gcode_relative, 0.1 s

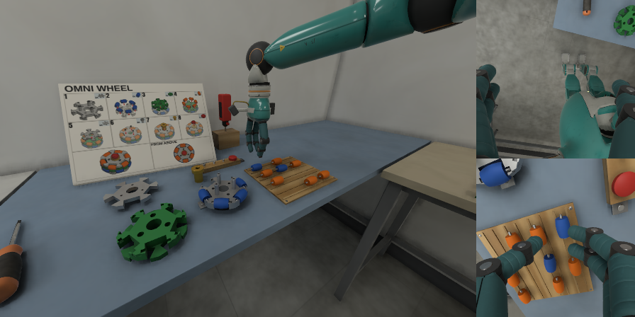R 483 -389 86, -4 2 -100, 91 -41 -5, 28, tips 0 -24 146, 12 22 147, -12 22 147. L 361 239 453, 0 0 -100, 0 -100 0, 126, tips 0 75 145, 12 -74 147, -12 -74 147. Base. Head -40 26. Camera 178 -59 269, 69 -58 -43, -64 -77 0

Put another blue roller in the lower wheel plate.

T1 G91 G1 X1.0 Y-2.3 Z-7.2 A-0.2 B-0.4 C2.2 S28.2
